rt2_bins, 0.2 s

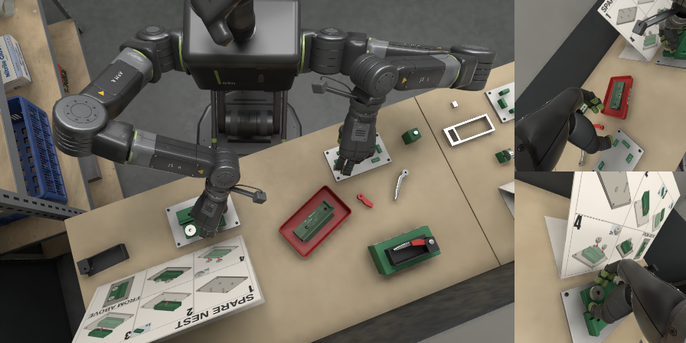R 483 -66 52, 0 0 -100, 89 -46 0, 38, tips 15 21 124, 24 74 126, 7 74 125, -10 40 66, -21 39 59. L 330 246 192, 0 0 -100, -100 8 0, 52, tips 15 -13 124, 23 -80 125, 6 -81 125, -10 -41 66, -21 -39 59. Base. Camera 574 45 1009, -23 0 -97, -1 100 0

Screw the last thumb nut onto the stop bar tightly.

0 128 129 128 129 128 130 153 128 128 128 128 128 128 128 128 128 128 128 128 128 128 128 128 128 128 128 128 128 118 128 128 128 128 128 128 128 128 128 128 128 128 128 128 128 128 128 128
